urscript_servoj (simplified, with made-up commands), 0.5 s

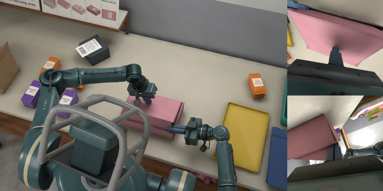R joints 15 32 -19 95 108 -76 -68, 418 -104 90, -3 97 -25, -99 1 15, 2. L joints 85 24 -91 90 86 -72 66, 499 21 122, 10 -24 -97, 1 97 -24, 0. Torso joints 369. Base. Camera -224 -235 1305, 52 20 -83, 32 -95 -3
right: servoj([0.2633, 0.5656, -0.3258, 1.6615, 1.8810, -1.3281, -1.1811])
right: rq_move(251)
left: servoj([1.4853, 0.4231, -1.5865, 1.5755, 1.5015, -1.2553, 1.1578])
left: rq_move(255)
set_torso([0.369])
set_base([0.000, 0.000, 0.0000])

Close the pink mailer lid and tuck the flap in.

right: servoj([0.2510, 0.5672, -0.3192, 1.6694, 1.8776, -1.3235, -1.2097])
right: rq_move(216)
left: servoj([1.4817, 0.4237, -1.5905, 1.5764, 1.4979, -1.2546, 1.1600])
